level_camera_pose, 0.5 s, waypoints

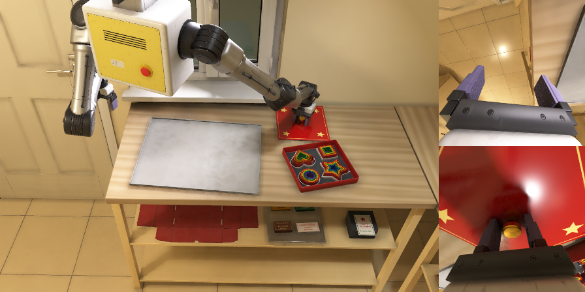R 391 1295 1541, 0 100 0, 85 0 -53, 46. L -513 1171 1507, 0 100 0, 92 0 -40, 94. Base. Camera 1319, 0 69 72, 100 0 0
R598824635500600500585500447046 L372793627500600500592500460094 B500500500

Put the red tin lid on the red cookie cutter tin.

R598824635500600500585500447037
